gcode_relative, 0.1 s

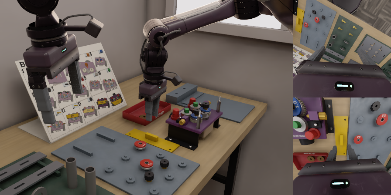R 585 -136 97, 0 -1 -100, -8 100 -1, 34. L 523 287 304, -4 -14 -99, -36 92 -12, 110. Base. Camera 85 652 541, 51 -77 -38, -82 -57 3

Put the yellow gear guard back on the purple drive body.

T1 G91 G1 X0.3 Y0.2 Z-14.0 A-0.1 B0.2 C-1.5 S33.9
T2 G91 G1 X0.3 Y-0.3 Z-0.1
